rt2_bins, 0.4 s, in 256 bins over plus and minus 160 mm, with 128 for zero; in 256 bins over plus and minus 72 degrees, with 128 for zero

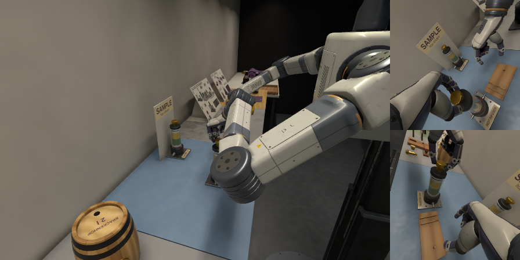R 470 -204 133, -13 12 -98, 64 77 1, 41, tips 15 8 125, 15 85 126, 6 43 74, -10 40 66, -21 39 60. L 456 -17 207, 0 0 -100, -90 43 0, 29, tips 16 -24 124, 24 -69 125, 6 -69 125, -10 -41 57, -21 -41 52. Base. Camera 283 722 608, 32 -85 -42, -94 -34 -4

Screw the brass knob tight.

0 128 128 128 128 128 128 147 128 128 128 128 128 128 128 128 128 128 128 128 128 128 128 129 128 128 129 128 77 217 127 126 127 128 129 128 128 129 128 128 127 127 128 128 128 128 128 128
